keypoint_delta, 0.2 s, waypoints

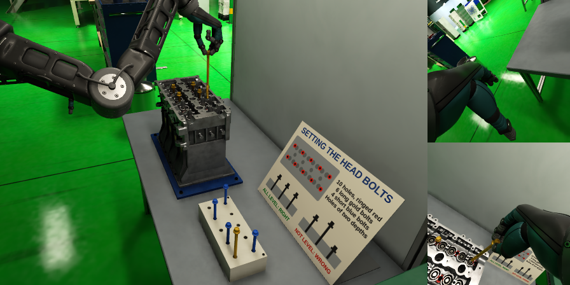R -18 291 998, 2 100 0, 93 -2 36, 4, tips 15 38 124, 24 57 125, 6 57 125, -10 43 56. L -594 619 1272, 0 100 0, -31 0 -95, 96, tips 15 12 123, 21 -106 124, 4 -106 125, -13 -107 122. Camera 782, 0 54 84, 100 0 0

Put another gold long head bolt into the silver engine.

R495505538504500504496500501t502512496i498493498m500493496r500499501 L500500500500500500500500500
